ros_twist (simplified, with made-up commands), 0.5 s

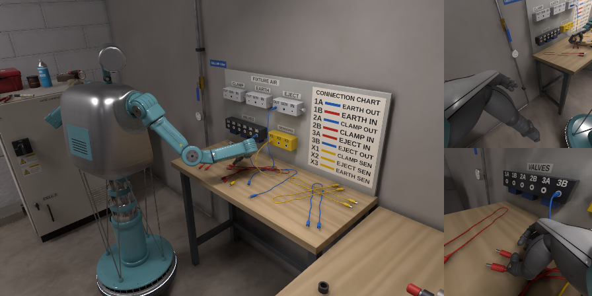R 419 -470 31, -10 56 -82, 98 18 0, 11, tips 17 28 107, 18 65 108, 6 43 74. L 307 350 230, -17 -38 -91, -91 42 0, 96, tips 15 12 123, 21 -106 124, 4 -106 125. Base. Camera -813 -1308 790, 73 55 -41, 58 -81 -6

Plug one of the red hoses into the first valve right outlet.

right_twist: {linear: {x: -0.001, y: 0.002, z: -0.022}, angular: {x: 0.00, y: 0.02, z: -0.02}}
right_gripper: {position: 0.011}
right_thumb: {thumb_x: 0.000, thumb_y: 0.000, thumb_z: 0.000}
right_index: {index_x: 0.000, index_y: 0.000, index_z: 0.000}
right_middle: {middle_x: 0.000, middle_y: 0.000, middle_z: 0.000}
left_twist: {linear: {x: 0.000, y: 0.000, z: 0.000}, angular: {x: 0.00, y: 0.00, z: 0.00}}
left_gripper: {position: 0.096}
left_thumb: {thumb_x: 0.000, thumb_y: 0.000, thumb_z: 0.000}
left_index: {index_x: 0.000, index_y: 0.000, index_z: 0.000}
left_middle: {middle_x: 0.000, middle_y: 0.000, middle_z: 0.000}
cmd_vel: {linear: {x: 0.000, y: 0.000}, angular: {z: 0.000}}
